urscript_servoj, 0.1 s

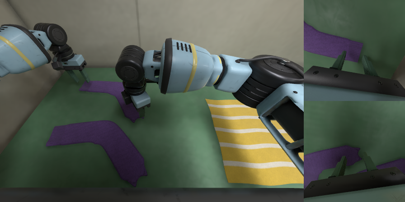R joints 119 5 -88 91 85 -91 -34, 471 53 870, 4 2 -100, -87 -49 -4, 49. L joints 119 38 -86 58 91 -90 15, 652 349 868, -1 -6 -100, 8 100 -6, 49. Torso joints 349. Base. Head 0 51. Camera 210 0 1244, 63 0 -78, 0 -100 0
servoj([2.0714, 0.0952, -1.5279, 1.5891, 1.4875, -1.5918, -0.5893]) # right
rq_move(142) # right
servoj([2.0762, 0.6692, -1.5090, 1.0106, 1.5800, -1.5761, 0.2639]) # left
rq_move(141) # left
set_torso([0.349])
set_base([0.000, 0.000, 0.0000])
set_head([0.0012, 0.8894])

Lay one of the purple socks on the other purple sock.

servoj([2.0467, 0.0716, -1.5446, 1.5739, 1.4618, -1.5723, -0.5759]) # right
servoj([2.0588, 0.6545, -1.5202, 0.9563, 1.5778, -1.5473, 0.2239]) # left
